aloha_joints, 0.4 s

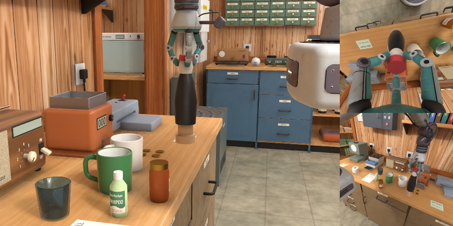R joints 43 47 80 53 -93, 383 -298 1122, 0 0 -100, 64 77 0, 29, tips 0 -21 122, 18 10 122, -18 11 122. Torso joints 830. Camera 179 689 1194, 24 -95 -20, -97 -24 0
[0.744, 0.819, 1.395, 0.923, -1.627, 0.24, 0.000, -0.021, 0.122, 0.018, 0.010, 0.122, -0.018, 0.011, 0.122, 0.830]

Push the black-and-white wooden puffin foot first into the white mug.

[0.563, 0.861, 1.129, 1.151, -1.446, 0.12, 0.000, -0.006, 0.115, -0.001, -0.001, 0.111, 0.001, -0.001, 0.111, 0.830]
